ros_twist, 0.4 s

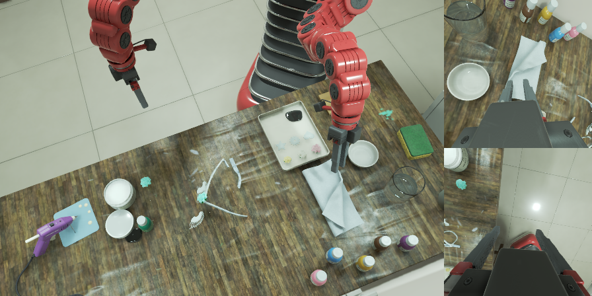R 692 -276 147, 0 0 -100, -64 -77 0, 80. L 656 318 72, 43 20 -88, 86 -39 32, 22. Camera 1111 253 1021, -36 -24 -90, -42 91 -7

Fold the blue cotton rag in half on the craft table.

right_twist: {linear: {x: 0.000, y: 0.000, z: 0.000}, angular: {x: 0.00, y: 0.00, z: 0.00}}
right_gripper: {position: 0.080}
left_twist: {linear: {x: 0.132, y: -0.005, z: 0.017}, angular: {x: 0.43, y: 0.18, z: -0.36}}
left_gripper: {position: 0.025}
